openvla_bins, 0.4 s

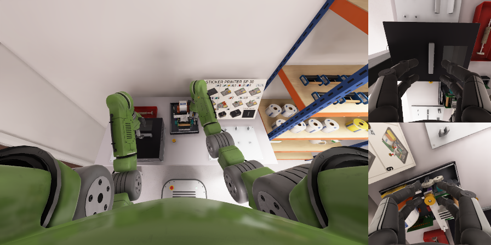R 73 -53 854, 0 50 87, -29 83 -48, 31, tips 18 -24 147, 18 23 147, -18 24 147, -18 -24 147. L -252 47 702, 0 50 87, 0 -87 50, 46, tips 18 31 147, 18 -31 147, -18 -31 146, -18 31 147. Base. Head 0 60. Camera 827, 0 -50 -87

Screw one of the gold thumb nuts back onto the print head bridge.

129 125 129 129 105 89 64 128 128 128 128 128 128 128 128 128 128 128 128 128 128 128 128 128 128 94 128 128 128 128 128 128 128 128 128 128 128 128 128 128 128 128 128
